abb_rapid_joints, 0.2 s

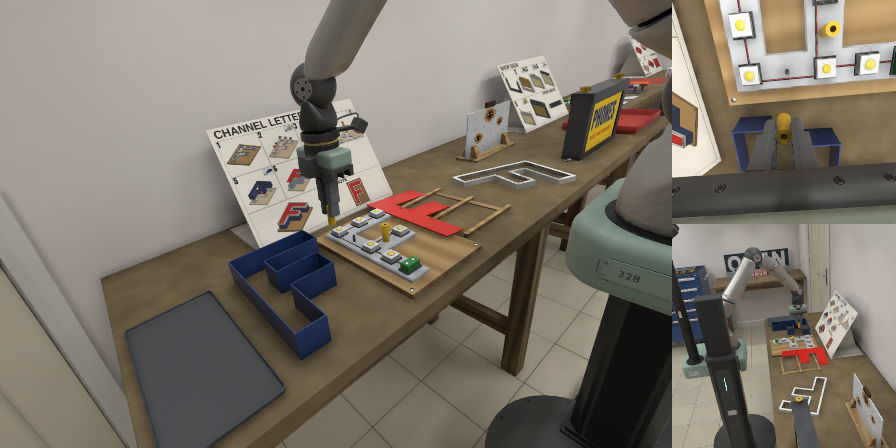R joints 63 35 0 104 0 41 -62, 276 -454 890, 0 0 -100, 1 100 0, 13. Torso joints 520. Camera 608 34 1148, -51 -73 -44, -78 62 -12
MoveAbsJ [62.8,34.7,0.2,104.5,0.1,40.6,-62.4], vmax, fine, tool0;
g_MoveTo 13.4;
Set_torso [520.1];

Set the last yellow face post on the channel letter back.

MoveAbsJ [65.8,33.4,0.1,109.3,0.1,37.4,-65.4], vmax, fine, tool0;
g_MoveTo 0.0;
